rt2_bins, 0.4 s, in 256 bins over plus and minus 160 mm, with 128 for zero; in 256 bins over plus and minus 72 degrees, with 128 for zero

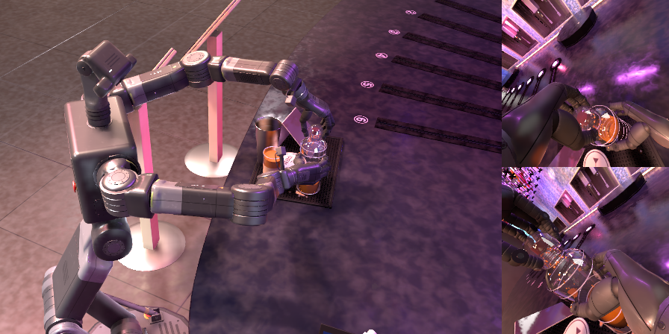R 638 -31 1117, 48 85 -19, 87 -49 0, 64, tips 15 9 125, 20 88 125, 4 88 125, -12 89 122, -27 87 109. L 636 -38 1216, 3 0 -100, -94 35 -3, 40, tips 16 -20 124, 22 -75 125, 4 -76 126, -12 -68 122, -28 -71 110. Camera -56 -1394 2239, 27 75 -61, 95 -31 3

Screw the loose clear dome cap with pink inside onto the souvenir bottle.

0 128 128 128 128 128 128 123 128 128 128 128 128 128 128 128 128 128 128 128 129 127 128 128 128 128 128 128 69 187 128 128 128 128 128 128 128 128 128 128 128 128 128 128 128
